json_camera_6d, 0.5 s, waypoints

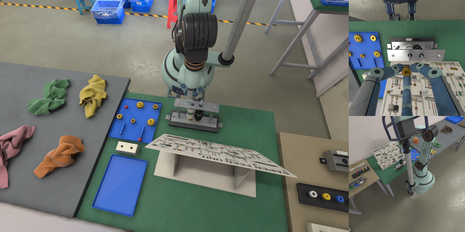R 61 -78 600, 1 48 88, 75 57 -33, 17, tips 0 -17 146, 14 8 146, -14 8 146. Base. Camera 1484, -3 -48 -88
{"arm": {"position": [0.061, -0.078, 0.600], "rotation": [0.659, -0.664, 0.354, 0.752, 0.572, -0.327], "gripper": 0.017, "thumb": [0.000, -0.017, 0.146], "index": [0.014, 0.008, 0.146], "middle": [-0.014, 0.008, 0.146]}, "base": [0.000, 0.000, 0.000]}

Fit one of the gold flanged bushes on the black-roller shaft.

{"arm": {"position": [0.087, -0.071, 0.597], "rotation": [0.651, -0.673, 0.351, 0.759, 0.561, -0.331], "gripper": 0.002, "thumb": [0.000, -0.011, 0.144], "index": [0.006, 0.004, 0.143], "middle": [-0.006, 0.003, 0.143]}, "base": [0.000, 0.000, 0.000]}
